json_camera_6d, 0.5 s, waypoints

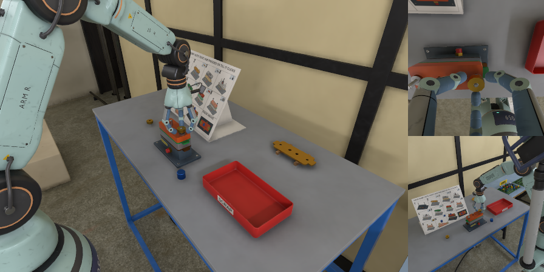R -76 -28 873, 4 84 54, 5 54 -84, 37, tips 0 -27 146, 23 13 147, -23 13 146. Base. Camera 568, -4 -84 -53
{"arm": {"position": [-0.076, -0.028, 0.873], "rotation": [0.998, -0.061, 0.020, 0.049, 0.536, -0.843], "gripper": 0.037, "thumb": [0.000, -0.027, 0.146], "index": [0.023, 0.013, 0.147], "middle": [-0.023, 0.013, 0.146]}, "base": [0.000, 0.000, 0.000]}

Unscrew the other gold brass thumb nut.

{"arm": {"position": [-0.076, -0.028, 0.873], "rotation": [0.929, 0.164, -0.331, -0.367, 0.511, -0.777], "gripper": 0.020, "thumb": [0.000, -0.018, 0.147], "index": [0.016, 0.009, 0.147], "middle": [-0.016, 0.009, 0.147]}, "base": [0.000, 0.000, 0.000]}
